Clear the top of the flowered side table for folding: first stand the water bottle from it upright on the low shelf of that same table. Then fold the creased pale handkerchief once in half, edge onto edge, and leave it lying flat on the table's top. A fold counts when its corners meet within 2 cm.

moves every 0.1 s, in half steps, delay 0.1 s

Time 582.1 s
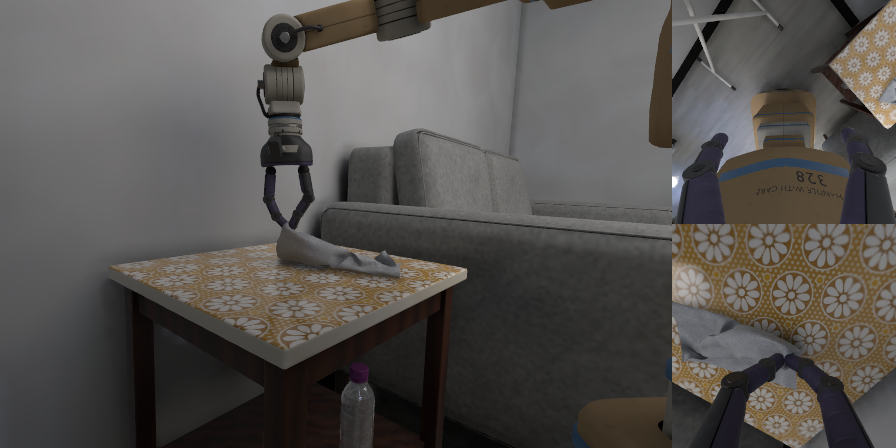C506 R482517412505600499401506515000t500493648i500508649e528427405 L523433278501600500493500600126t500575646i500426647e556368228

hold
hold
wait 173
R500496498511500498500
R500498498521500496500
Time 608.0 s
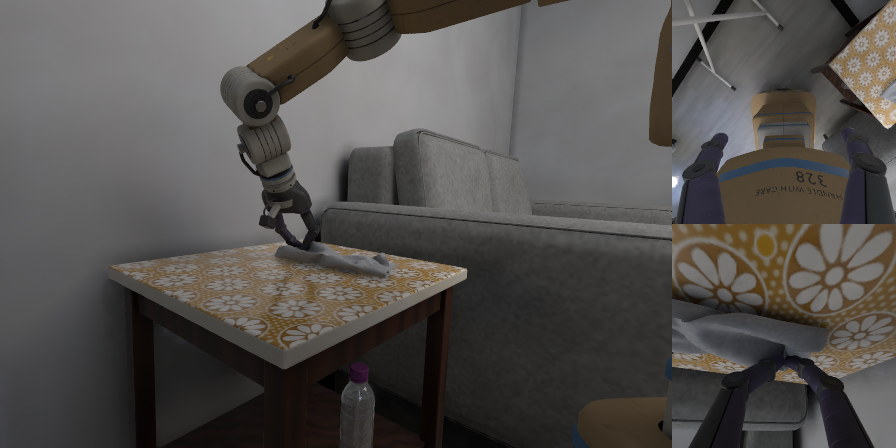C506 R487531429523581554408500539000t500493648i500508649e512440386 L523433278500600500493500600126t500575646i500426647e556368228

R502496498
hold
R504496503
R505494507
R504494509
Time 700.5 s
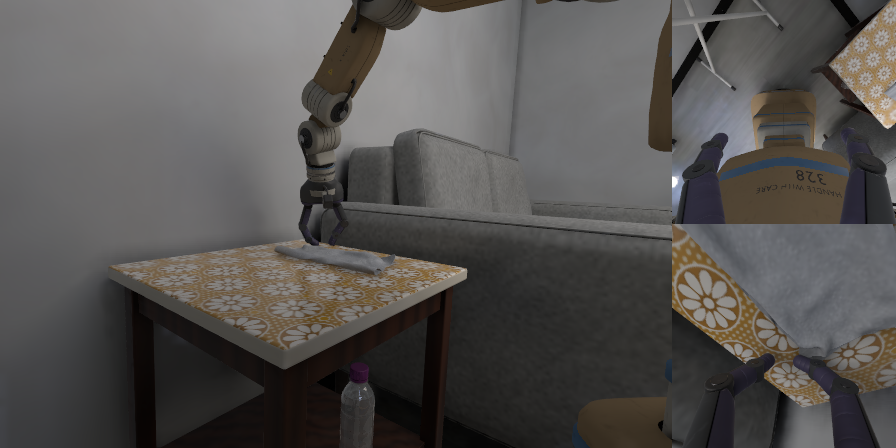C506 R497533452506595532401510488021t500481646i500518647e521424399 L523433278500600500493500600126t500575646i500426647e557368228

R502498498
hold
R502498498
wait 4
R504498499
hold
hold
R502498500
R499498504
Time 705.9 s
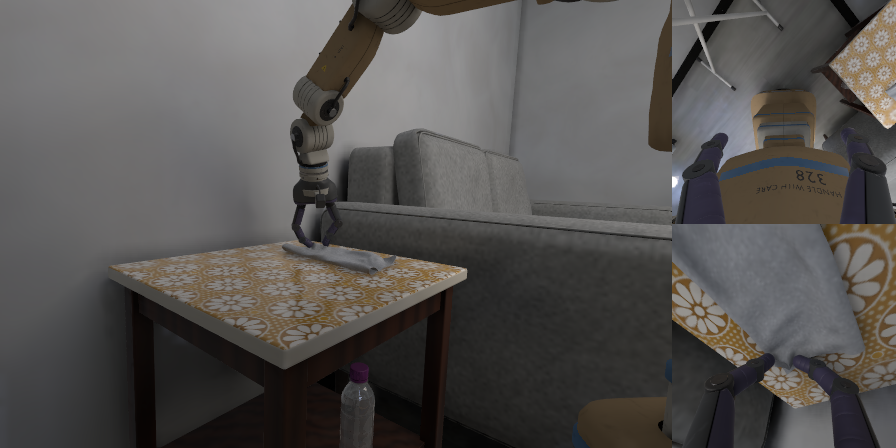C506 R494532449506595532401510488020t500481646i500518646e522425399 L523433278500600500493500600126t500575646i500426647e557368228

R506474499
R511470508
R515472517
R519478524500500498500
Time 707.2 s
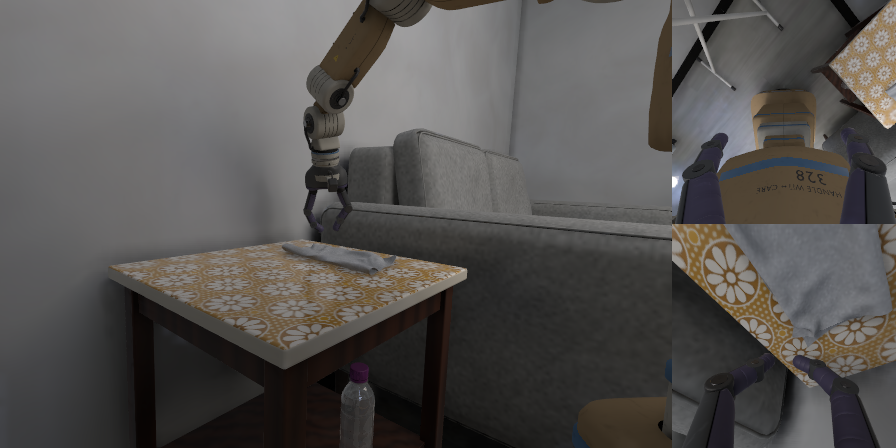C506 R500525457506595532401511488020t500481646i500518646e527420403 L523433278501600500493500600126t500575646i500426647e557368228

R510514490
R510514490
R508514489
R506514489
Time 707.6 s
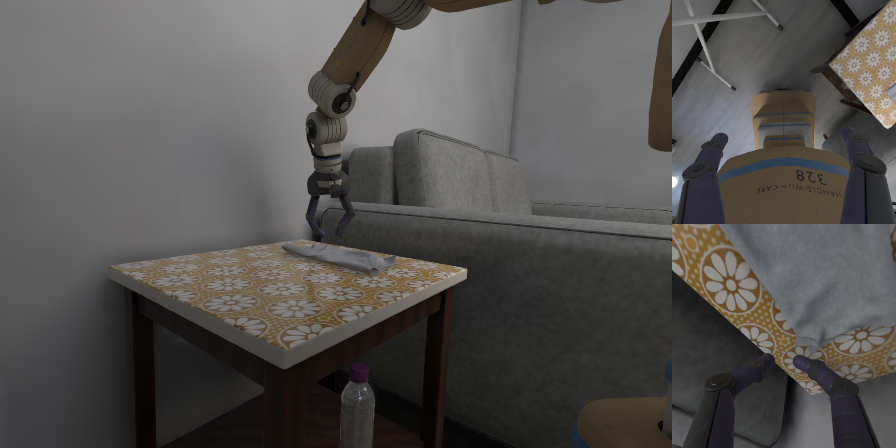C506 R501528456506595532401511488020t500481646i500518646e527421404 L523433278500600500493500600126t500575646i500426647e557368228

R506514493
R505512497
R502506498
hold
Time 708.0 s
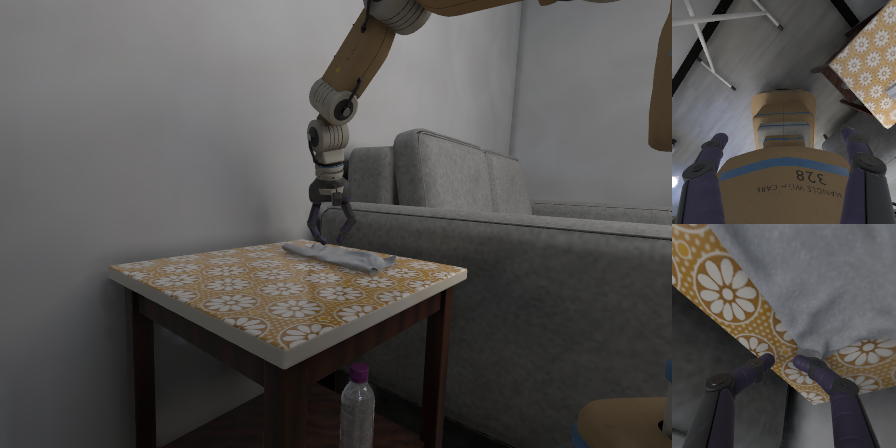C506 R502532455506595532401511488020t500481646i500518646e527424404 L523433278500600500493500600126t500575646i500426647e557368228

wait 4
R500498498
R498502500
hold
R502500500
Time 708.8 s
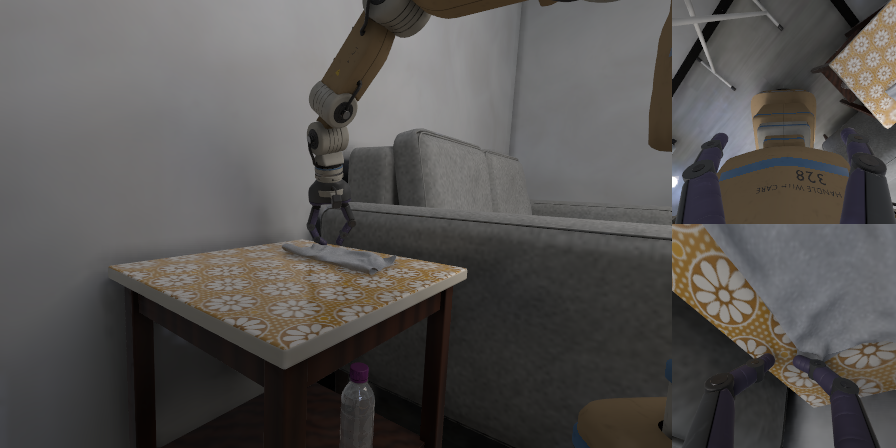C506 R502533455506595532401511488020t500481646i500518646e526425404 L523433278500600500493500600126t500575646i500426647e557368228

hold
R504500501
hold
R504500499i500501501
hold
hold
Ri500502502
hold
hold
R504500499i500503502
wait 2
R504500501i500504502
R502500502
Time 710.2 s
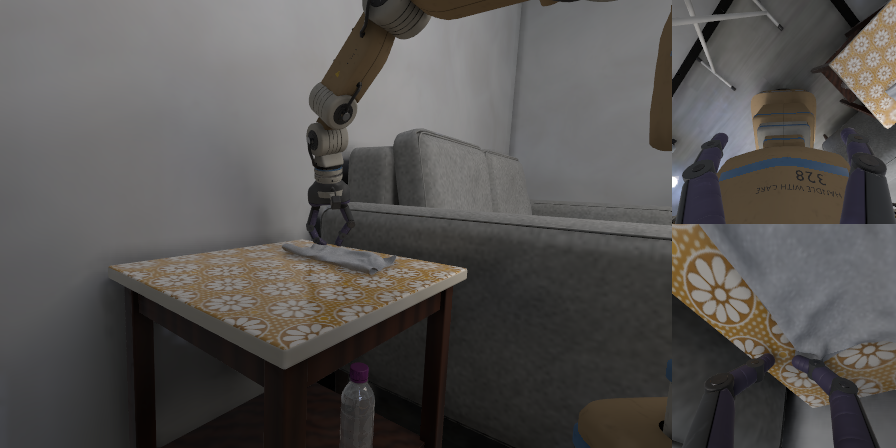C506 R501533455506595532401510487019t500481646i500517646e526425404 L523433278500600500493500600126t500575646i500426647e557368229

R501498504
R499498504i500505502
R499498504
R497498504
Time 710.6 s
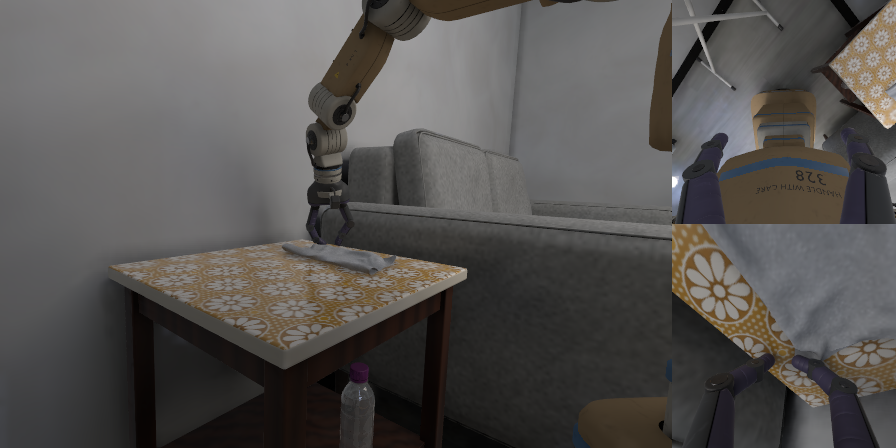C506 R501533456506595532401511488019t500481646i500517646e526426404 L523433278500600500493500600126t500575646i500426647e557368229

R497498504i500506502
R497498504
R497498504
R497498504i500507502
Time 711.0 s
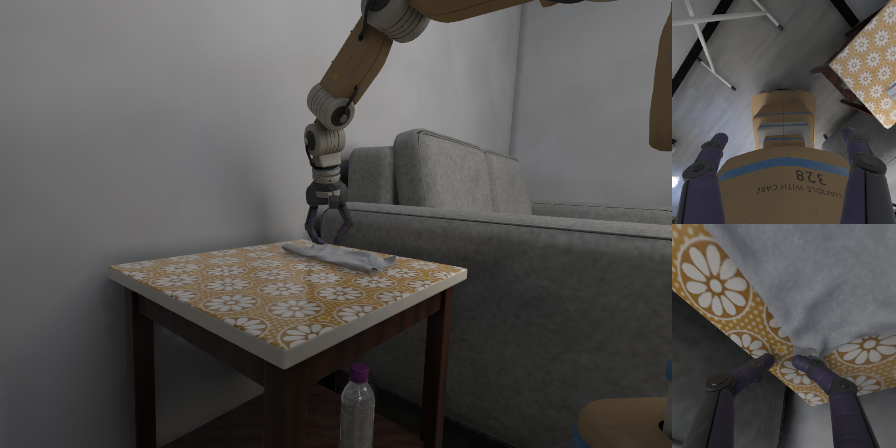C506 R500533457506595532401511488019t500481646i500517647e526427404 L523433278500600500493500600126t500575646i500426647e557368229

hold
hold
hold
R503484496500498500500t500496500i500512501
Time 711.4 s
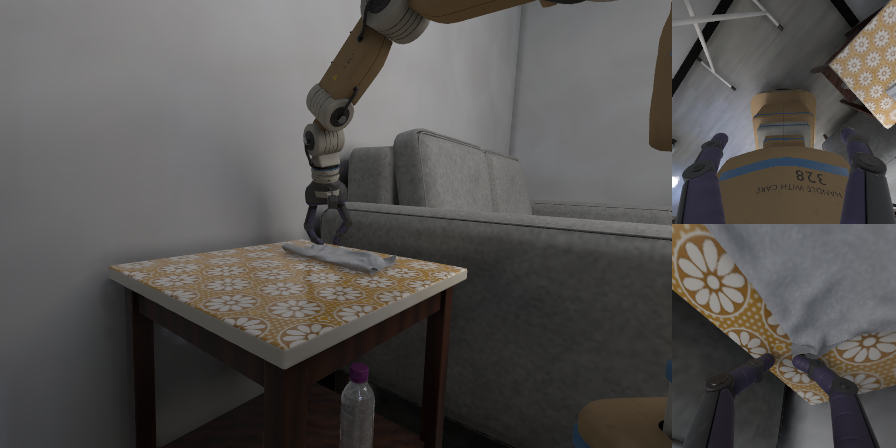C506 R500533457506595532401511488020t500481646i500517647e526427404 L523433278500600500493500600126t500575646i500426647e557368229

R501472494500494502500i500513501
R498472491499482504500i500505500
R494480489497470505500i500497499
R493488486495464505500i500495499
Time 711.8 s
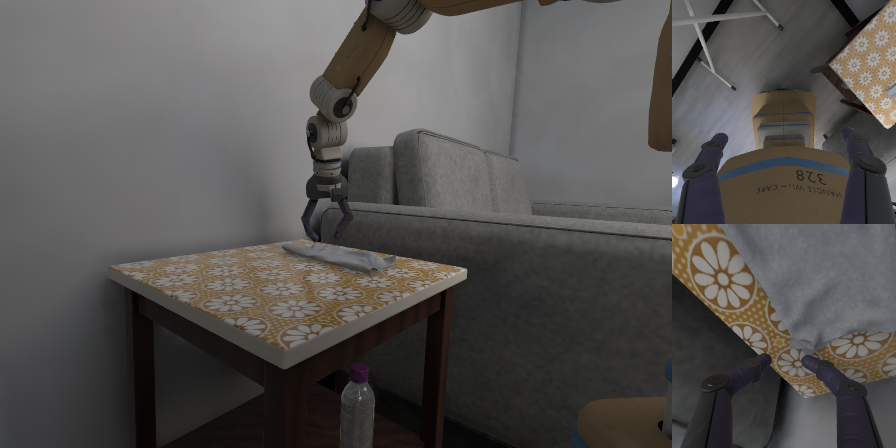C506 R499529456500595531403508476033t500477646i500527647e528421405 L523433278501600500493500600126t500575646i500426647e557368228

R493490486495462505500i500496499
R490492488495464505500
R490492488495462505500
R490492488495464503500i500499500
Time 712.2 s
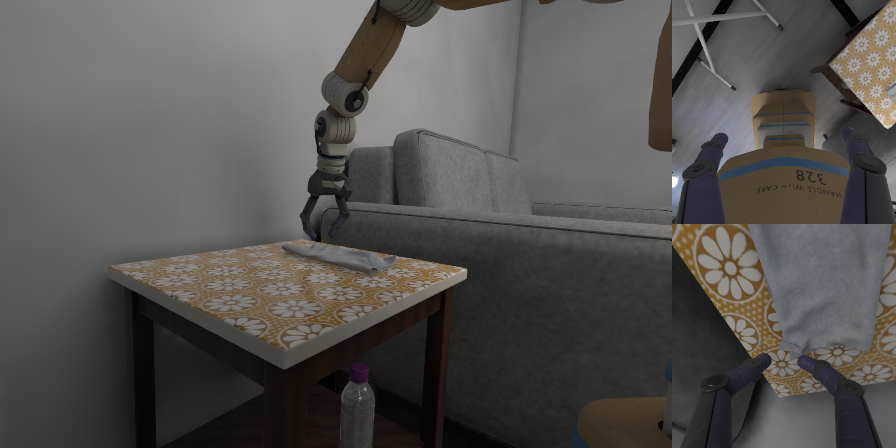C506 R496528453489596526413504450029t500477646i500523647e532418407 L523433278501600500493500600126t500575646i500426647e557368228

R490492488493464505500
R492494488493466505500
R492494490495468505500
R495494493497482504500
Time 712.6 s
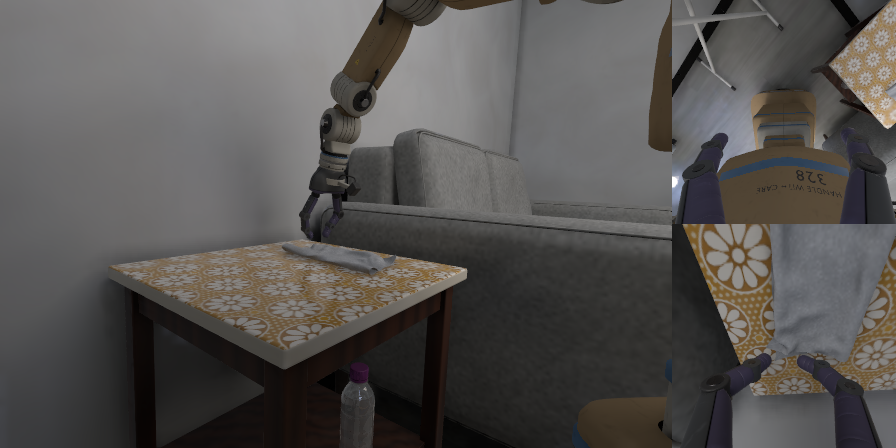C506 R494528451482597519427500432029t500477646i500523647e534417409 L523433278500600500493500600126t500575646i500426647e557368228

hold
R502496498500500500500
hold
R502496498
R503502496
R503510496
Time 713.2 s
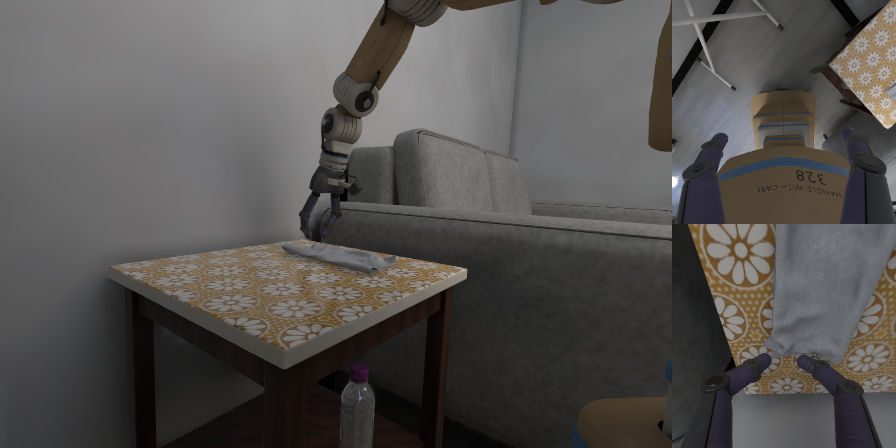C506 R494528451480597517430498428029t500477646i500523647e535418409 L523433278500600500493500600126t500575646i500426647e557368228

R502514498
R502512498
R502512498500498500500e489518496
R503510496
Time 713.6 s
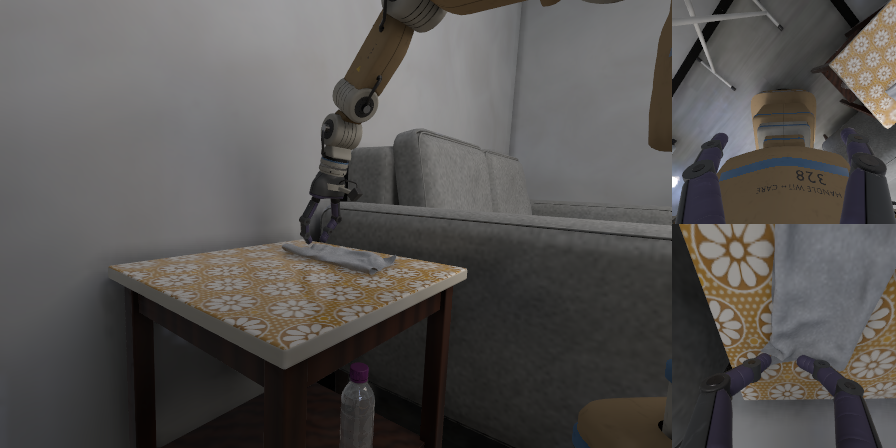C506 R494531451480597517430498428029t500477646i500523647e534421409 L523433278500600500493500600126t500575646i500426647e557368228

R502504498
R500498498
hold
hold
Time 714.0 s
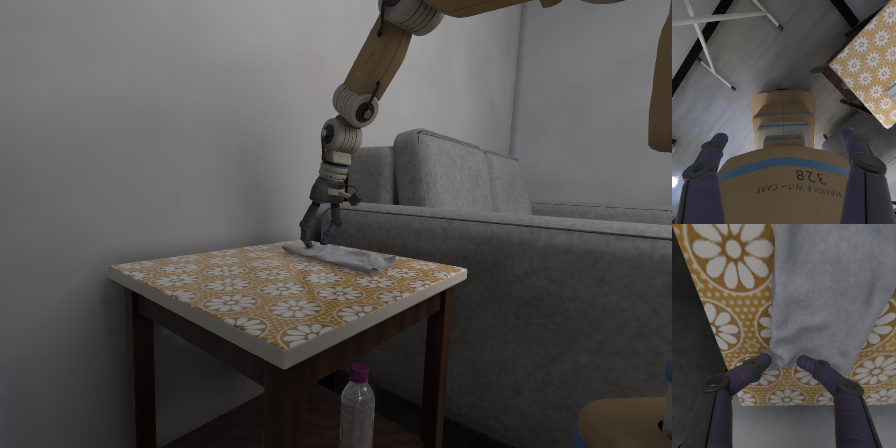C506 R494533450480597517431499428029t500477646i500523647e533422409 L523433278500600500493500600126t500575646i500426647e557368228

hold
R502496498
R502498498
R500500500
R500500500
R502500498
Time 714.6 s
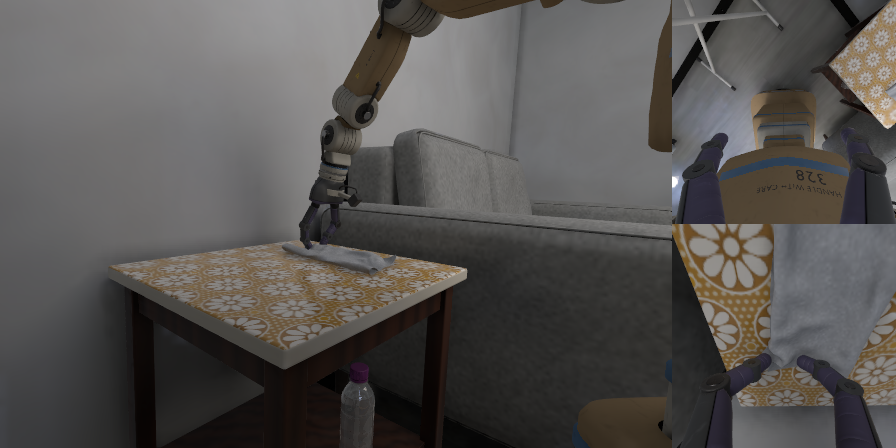C506 R493533451480597517431499428028t500478646i500523647e533422409 L523433278500600500493500600126t500575646i500426647e557368228

Rt500499500
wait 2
R502500498500500498500
R500500498502500498500t500498500
R500500498502500498500
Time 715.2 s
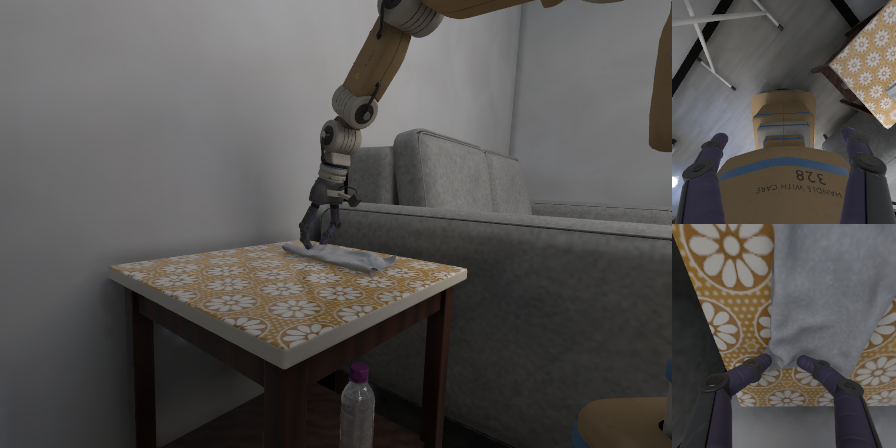C506 R493533451481597517431499428028t500478646i500523647e533423409 L523433278500600500493500600126t500575646i500426647e557369229

R502500498503500496500
Rt500499501
R502502498502502498500
Rt500504499i500495499
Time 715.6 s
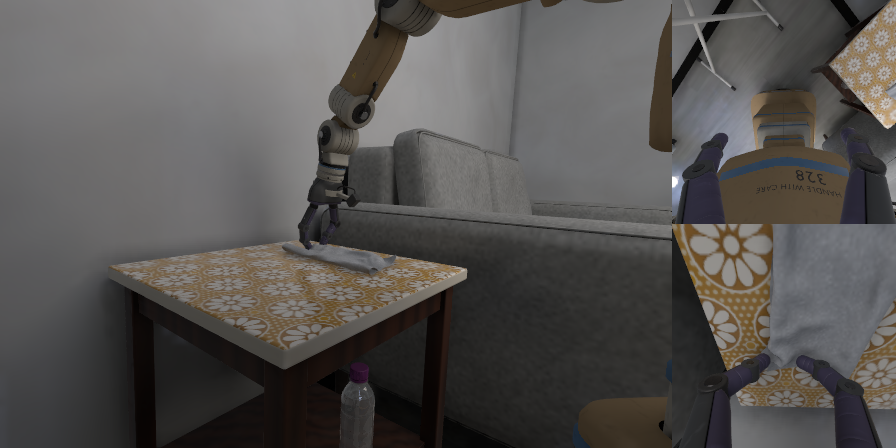C506 R493533451482597519431502428030t500476646i500522646e531423408 L523433278500600500493500600126t500575646i500426647e557369229

Rt500505499i500494499
hold
hold
hold
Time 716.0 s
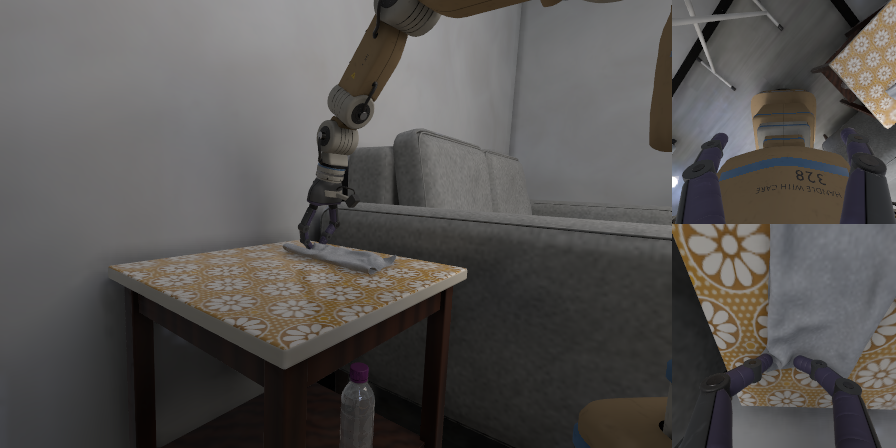C506 R493534451483597520431502428022t500479645i500518645e531423408 L523433278500600500493500600126t500575646i500426647e557369229

Ri500500501
Ri500501501
R503500496500498500500t500500501i500502501
R505500497500492500500
R505500497500488502500
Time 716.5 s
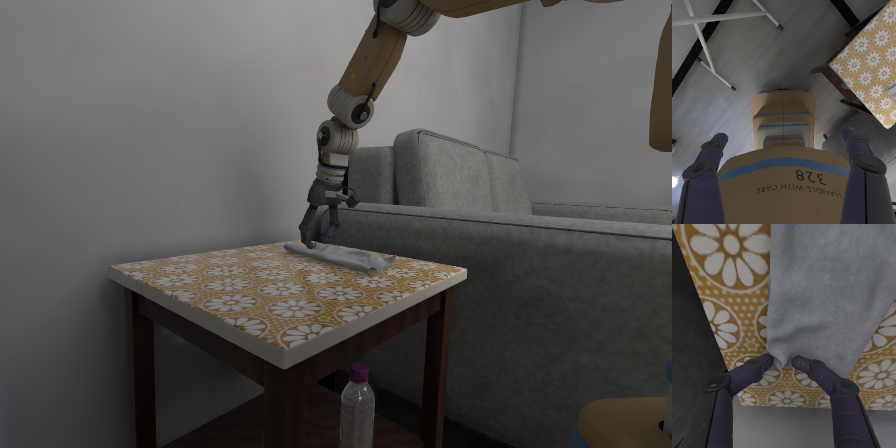C506 R493534451483596520432503427020t500480646i500516645e531423408 L523433278500600500493500600126t500575646i500426647e557369229

R505500497498488502500
R505502497498488500500
R505502497500488500500
R505502497500488500500i500501501
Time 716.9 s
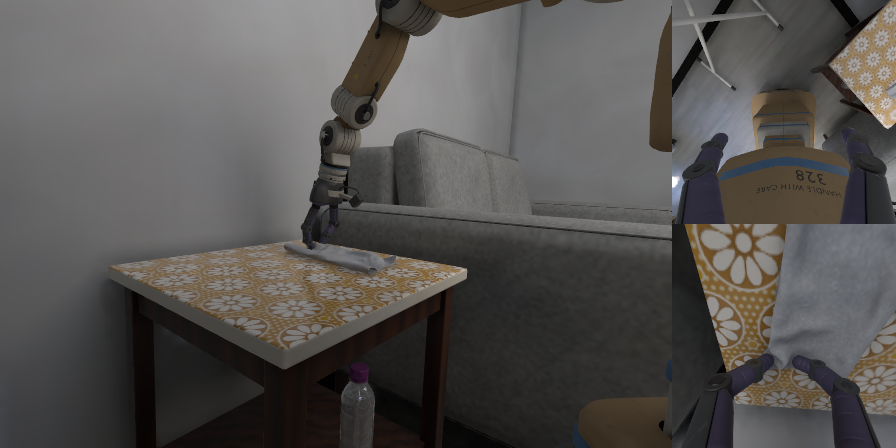C506 R494534451481596518439503421020t500480646i500517645e532423408 L523433278500600500493500600126t500575646i500426647e557369229

R505502497500488500500
R505502497500488500500
R507500495498488500500
R507500495498488500500
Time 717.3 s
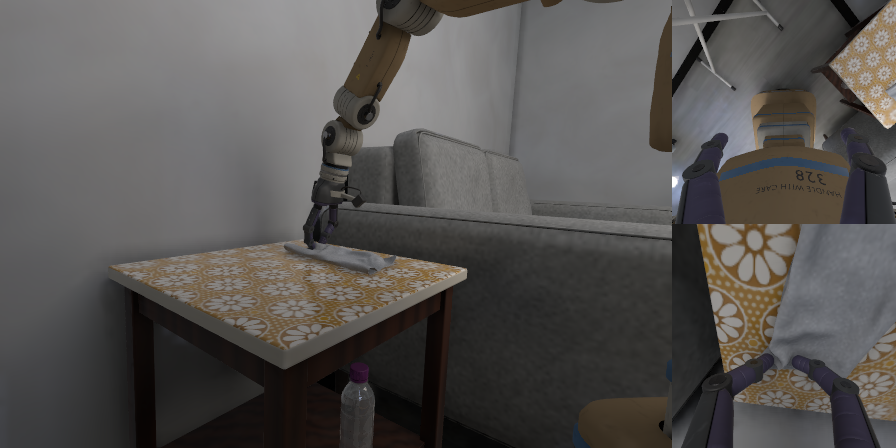C506 R494534450480597516446503416020t500480646i500517645e533422409 L523433278501600500493500600126t500575646i500426647e557369229

hold
R505502497
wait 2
R502496498
R504496499
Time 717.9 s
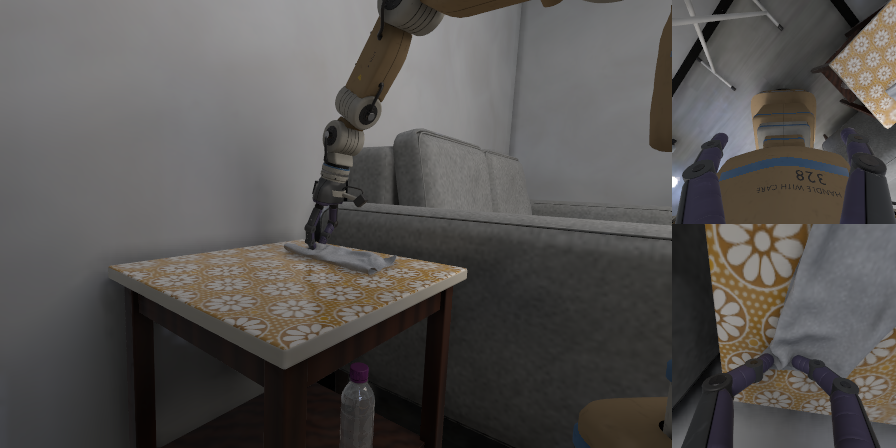C506 R494534450479597515448502414020t500480646i500517646e533422409 L523433278500600500493500600126t500575646i500426647e557369229

hold
R505494497
R503494496t500501500
hold
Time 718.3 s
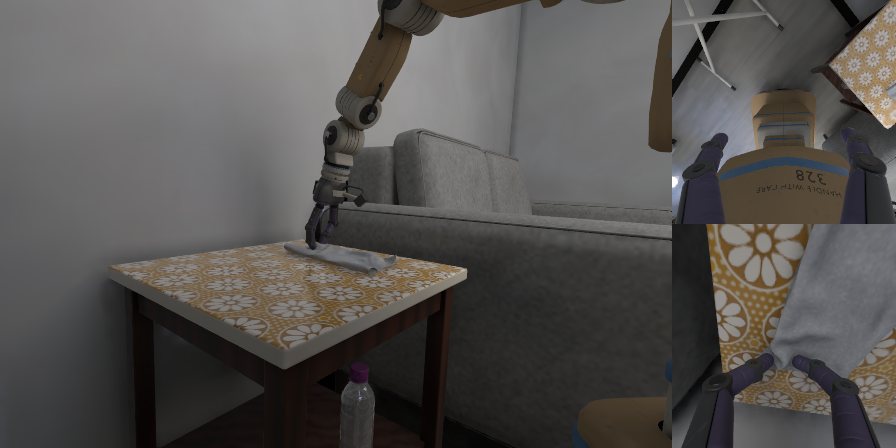C506 R495533450479597515448502415021t500480646i500518646e533422409 L523433278500600500493500600126t500575646i500426647e557368228

Rt500497500i500505500
hold
hold
hold
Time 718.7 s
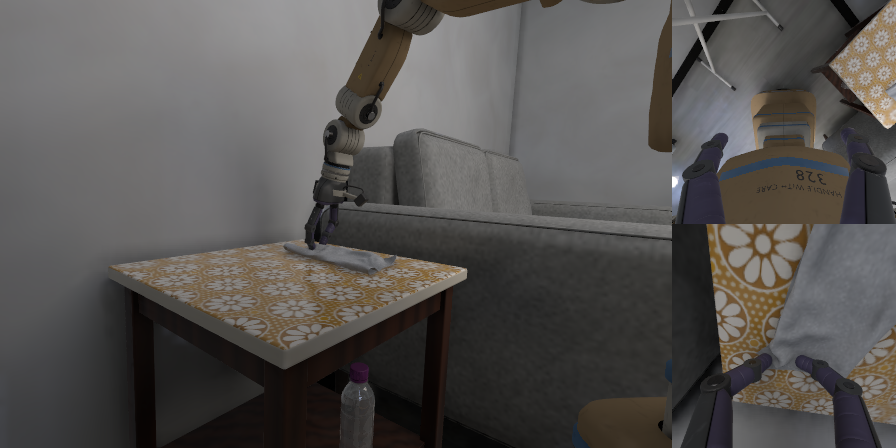C506 R494533450479597515448502415028t500477646i500522646e533422409 L523433278500600500493500600126t500575646i500426647e557368228

R502496500500500502500t500503500i500498500
Rt500505500i500496500
Rt500505500i500496500
R500496500t500505500i500496500
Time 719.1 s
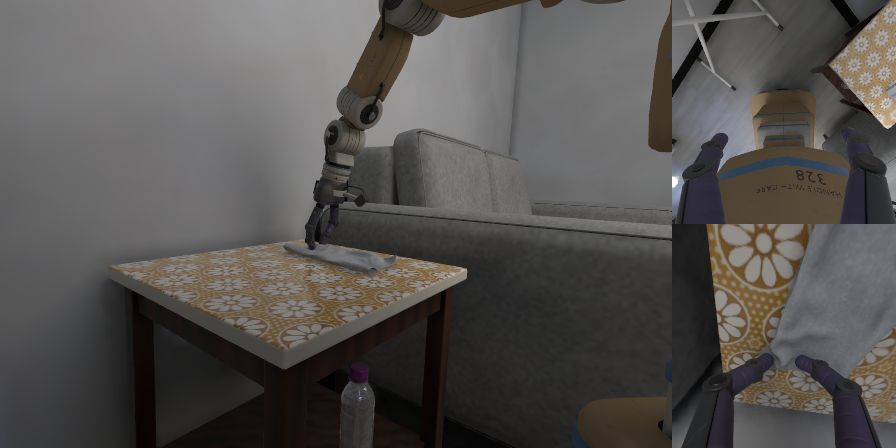C506 R494533450479597515448502415022t500481646i500520646e534422409 L523433278500600500493500600126t500575646i500426647e557368228

R502496500500500502500t500505500i500496500
R502496500t500505500i500496500
R502494500498500502500t500505500i500496500
Rt500505500i500496500
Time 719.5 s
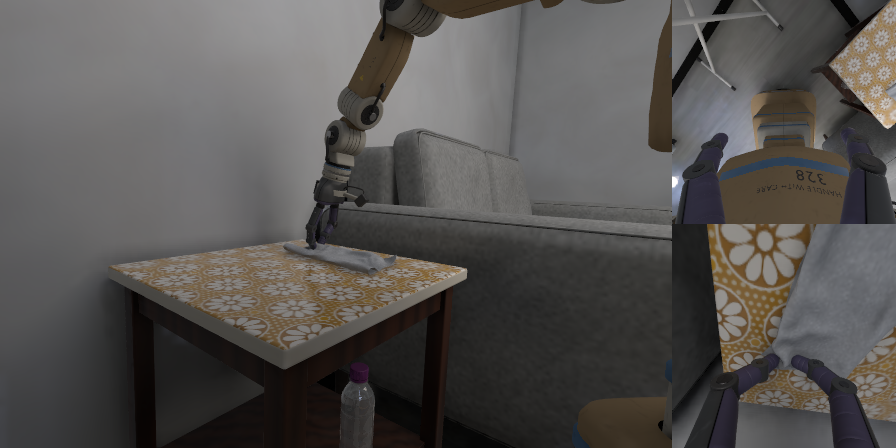C506 R494533451478596514448501415012t500487646i500515646e534422409 L523433278500600500493500600126t500575646i500426647e557368228

R502496500t500505500i500496500
Rt500505500i500496500
R502496498t500505500i500496500
Rt500505500i500495500
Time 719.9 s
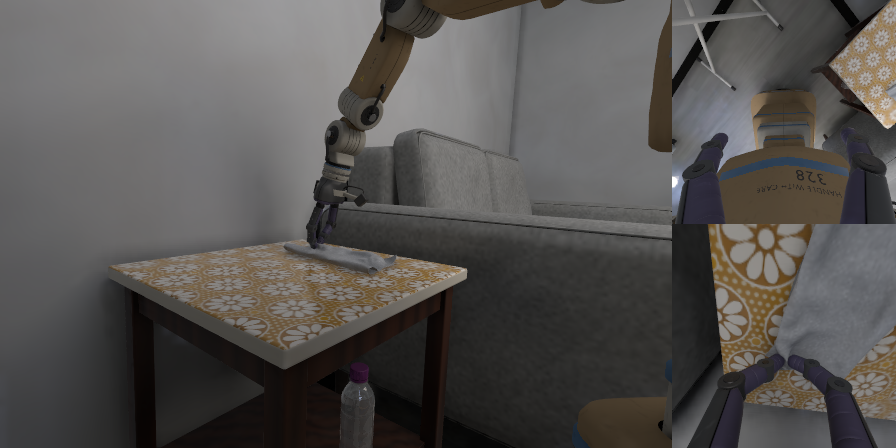C506 R494533451478597514448500415001t500493646i500511646e534423410 L523433278500600500493500600126t500575646i500426647e557368228

Rt500506500i500495500
Rt500505499i500494499
Rt500503499i500496499
Rt500507496i500490496
R500494498t500511495i500486494
R500490498t500513494i500483492
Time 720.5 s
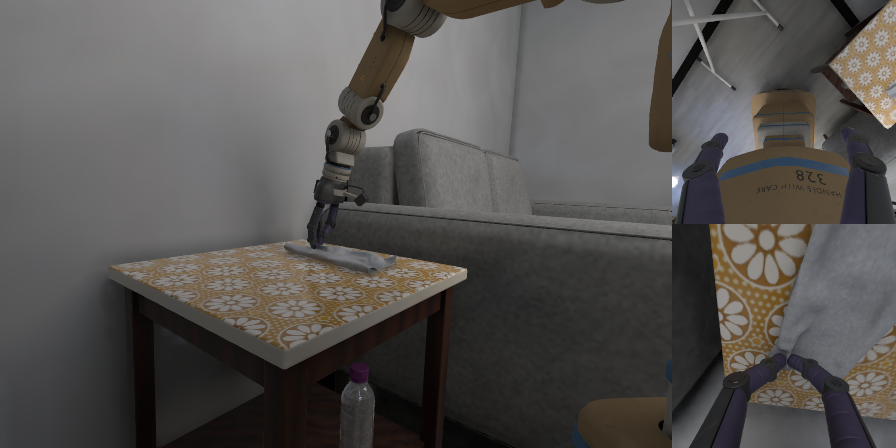C506 R494533451478597514448500415000t500495647i500511648e534423410 L523433278500600500493500600126t500575646i500426647e557369229

R500488500t500511495i500485494
R500488500t500508496i500489495
R500486500t500507497i500490496
R500486498
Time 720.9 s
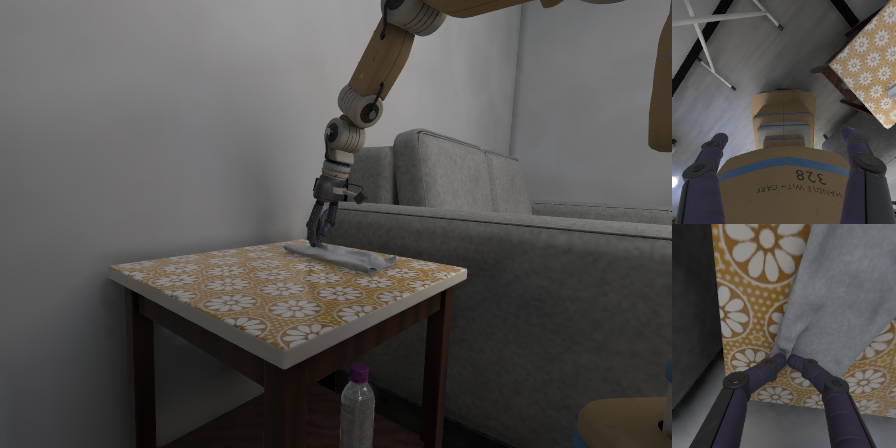C506 R494532451478597514448500415000t500495647i500511648e535422410 L523433278500600500493500600126t500575646i500426647e557368228

R502488498
R500488500
R500490500
hold
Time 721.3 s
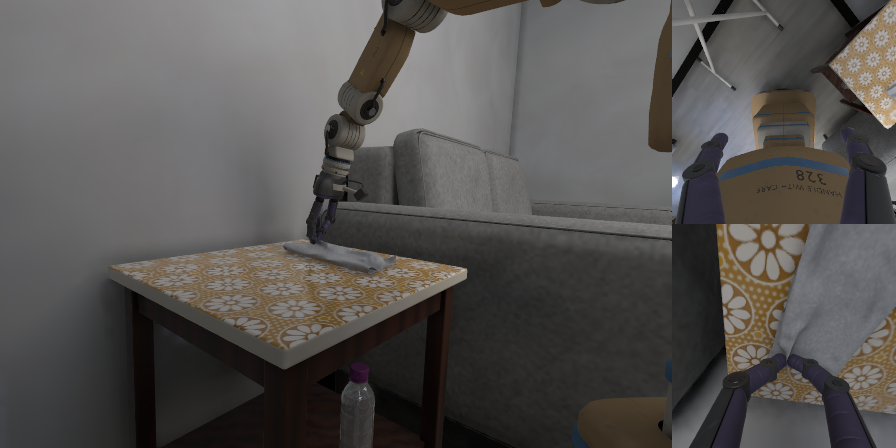C506 R494530452478596514448500415000t500495647i500511648e535420410 L523433278500600500493500600126t500575646i500426647e557368228

hold
R502496500500494500500
R500496502500488500500i500491497
R500496502500486500500
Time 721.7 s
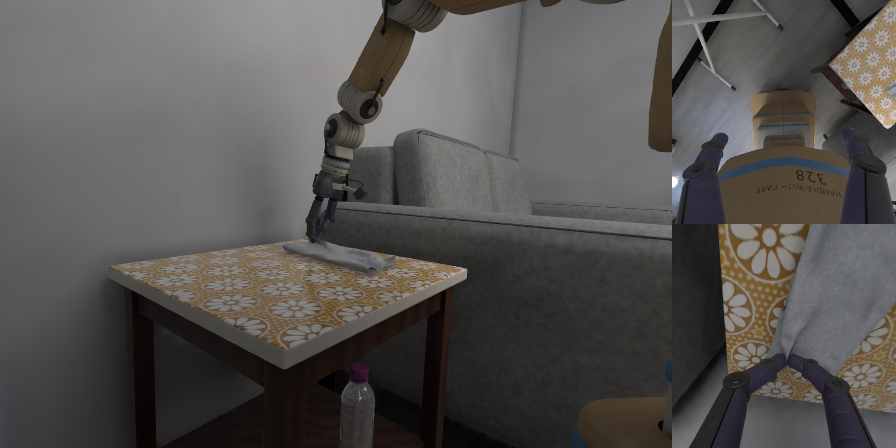C506 R494530452477597513450500413000t500495647i500511648e535421410 L523433278500600500493500600126t500575646i500426647e557368228

R500494502500486500500
R500494502500486500500
R499494504502486502500
R499496504502486502500
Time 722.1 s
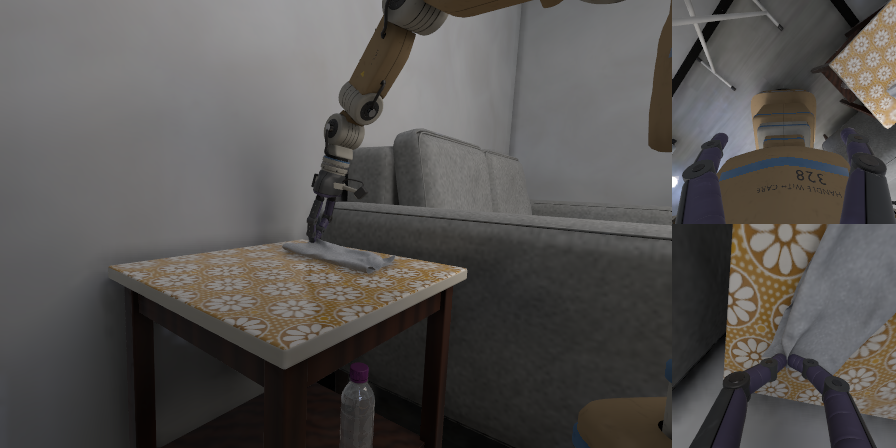C506 R493530452476597511460500409000t500495647i500511648e535422410 L523433278500600500493500600126t500575646i500426647e557368228

R500496502500486500500
hold
hold
hold
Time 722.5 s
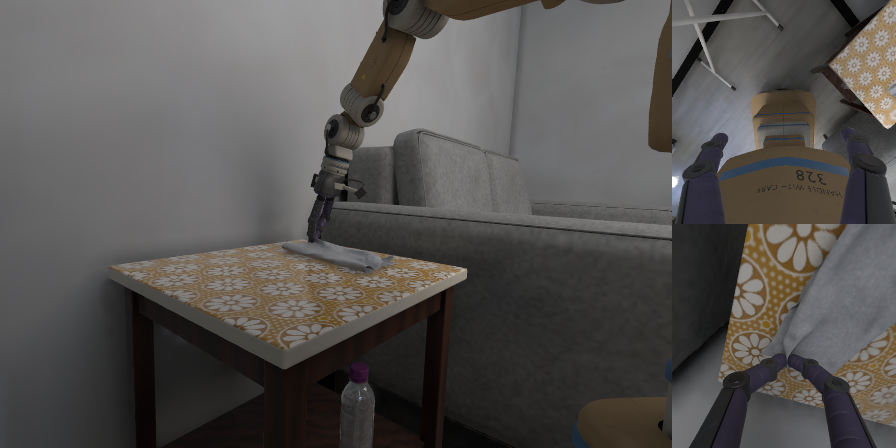C506 R492530453476597509467500406000t500495647i500511648e536423411 L523433278500600500493500600126t500575646i500426647e557368228

hold
R501494496509500498500
R499494496518500493500
R499494496522500490500
R501496496522500490500
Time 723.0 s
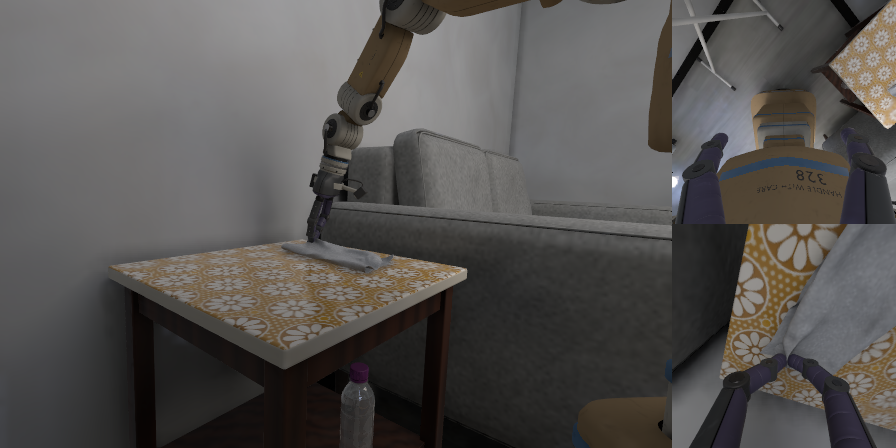C506 R492530453477596515467506406000t500495647i500511648e533421409 L523433278500600500493500600126t500575646i500426647e557368228

R501496494522500492500
R501496494524500493500e471496473
R501496494524500491500e475504481
R501496494522500490500
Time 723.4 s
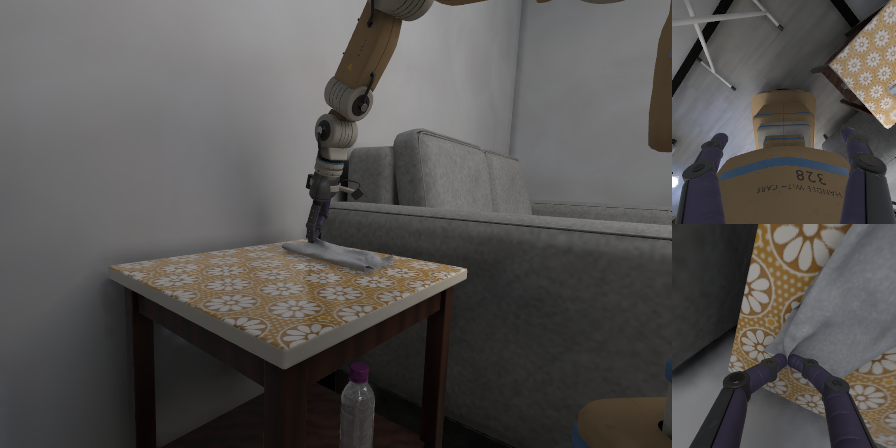C506 R492529453484593532468526409000t500496647i500511648e526419402 L523433278500600500493500600126t500575646i500426647e557368228

R499496496522500490500e476510479
R499496496522500492500e479514483
R501496496513500495500
hold
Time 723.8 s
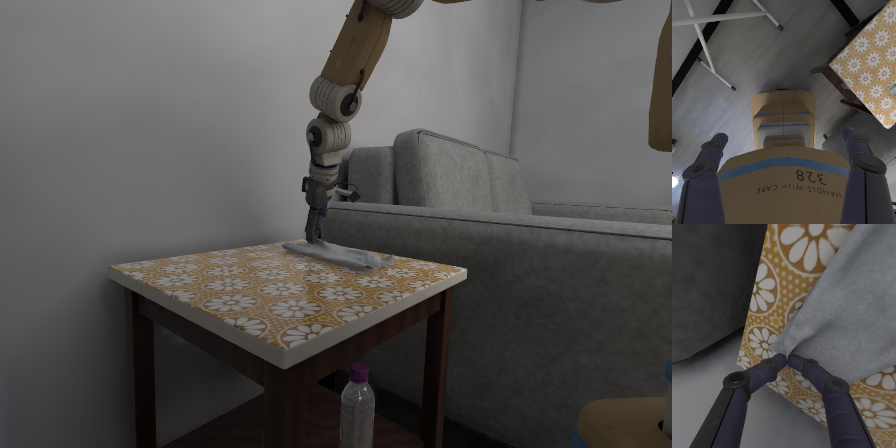C506 R492529452489589545470540413000t500496647i500511648e523419399 L523433278500600500493500600126t500575646i500426647e557368228

hold
hold
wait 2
R500492498
R500490498e509500508
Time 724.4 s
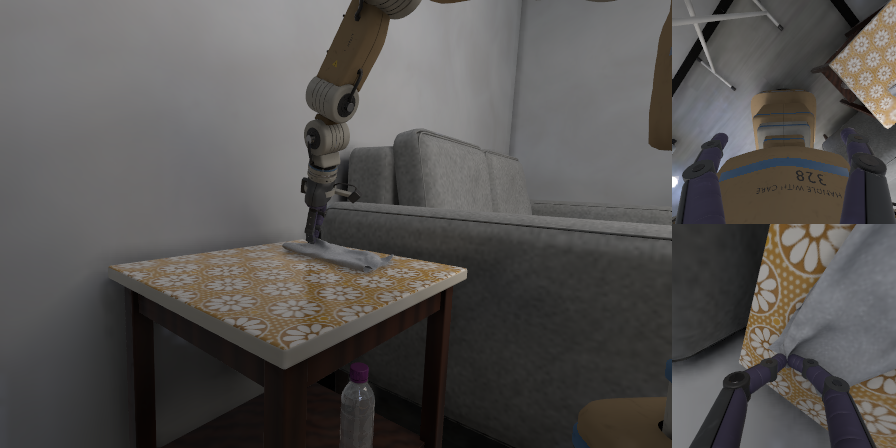C506 R492529452490588547470542414000t500496647i500511648e522419398 L523433278500600500493500600126t500575646i500426647e556368228

R502488498e512498511
R502488498e507498506
R501488496e502500502
R503490496
